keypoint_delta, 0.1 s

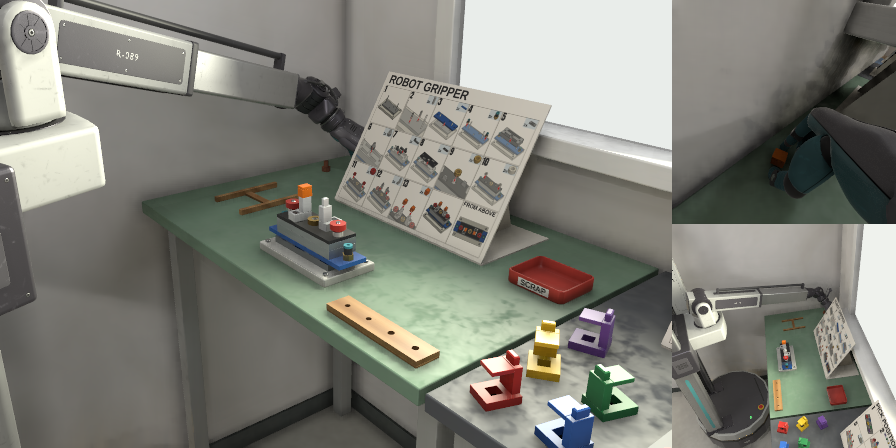R 81 512 1649, 20 91 37, 88 0 -48, 12, tips 15 26 122, 15 69 123, 6 36 87, -8 32 78, -18 33 70. Base. Camera 529, 0 38 93, 100 0 0

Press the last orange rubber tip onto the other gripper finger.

R500500500507500497495500504t500504500i501493499m500500499r499500500l501500500 B500500500
